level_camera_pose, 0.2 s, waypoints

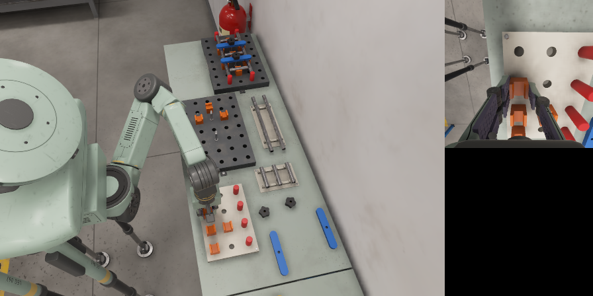R -51 958 379, 0 100 0, 98 0 21, 29. Base. Camera 1006, 0 84 55, 100 0 0
R487740345500600500598500521029 B500500500

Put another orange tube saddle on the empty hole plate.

R487736345500600499598500521001
